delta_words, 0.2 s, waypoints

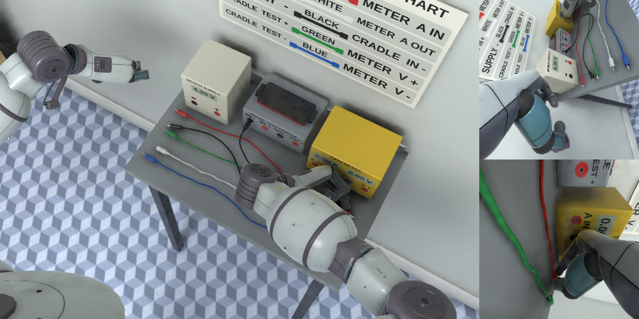R 254 1272 452, 71 53 -47, 58 -5 81, 0, tips 20 46 151, 25 69 153, 9 55 82. L -285 1150 756, 0 87 49, -100 0 -1, 19, tips 24 -30 133, 26 -85 135, 9 -54 93. Base. Camera 1290, 0 91 42, 100 0 0

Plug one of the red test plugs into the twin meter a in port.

R right 1 down 5 tipaway 0t502498501i499503501m500500499 L right 0 open 1t500500500i500500500m500500500 B500500500
